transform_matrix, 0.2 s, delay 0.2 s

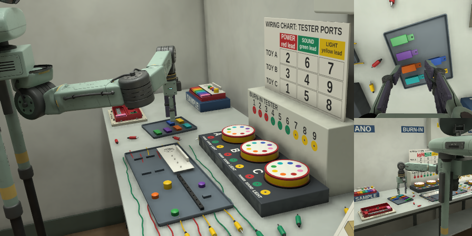R 700 137 66, 0 0 -100, 13 99 0, 54. Base. Camera 420 -1267 522, 20 93 -31, 97 -24 -9
matrix: -0.992 0.127 -0.003 0.700 0.127 0.992 0.003 0.137 0.004 0.003 -1.000 0.066; gripper: 0.054
base: 0.000 0.000 0.000

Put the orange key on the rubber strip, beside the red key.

matrix: -0.990 -0.141 0.006 0.717 -0.141 0.990 -0.002 0.119 -0.005 -0.003 -1.000 0.056
